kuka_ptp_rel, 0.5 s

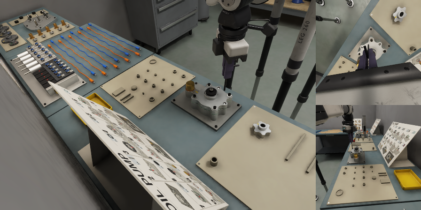R joints 37 98 -78 133 -76 93 -58, 531 174 133, -1 0 -100, 42 91 0, 4. Torso joints 578. Base. Camera 923 521 527, -28 -65 -71, -85 51 -13

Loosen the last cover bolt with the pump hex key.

PTP_REL {A1 2.72, A2 1.86, A3 -0.45, A4 0.77, A5 1.00, A6 -1.90, A7 17.79}
GRIP(0.0)
